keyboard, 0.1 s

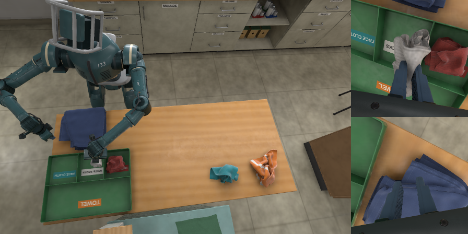R -646 1161 337, 0 100 0, -71 0 70, 22. L -359 1128 206, -27 96 -3, 95 27 13, 9. Base. Camera 1323, 7 92 38, 100 -8 0

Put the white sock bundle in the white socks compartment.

L> x4 B 0 -10 -0.1
